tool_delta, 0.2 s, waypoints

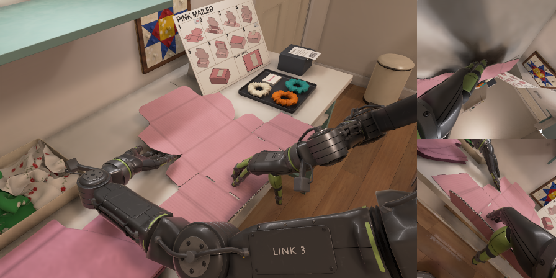R 123 585 501, -9 100 5, -89 -10 45, 96, tips 15 -12 123, 21 104 125, 4 107 125, -13 107 122, -28 104 103. L -143 477 613, 39 -46 80, -22 -89 -40, 30, tips 56 -104 74, 27 -144 97, 4 -153 102, -18 -145 97, -40 -121 88. Base. Camera 596, 0 64 77, 100 0 0

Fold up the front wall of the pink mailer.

R500498507503500500500t500503501i500498500m501492501r500497500l500498501 L500500500500500499499t500500500i500500500m500500500r499503503l499498497 B500500500
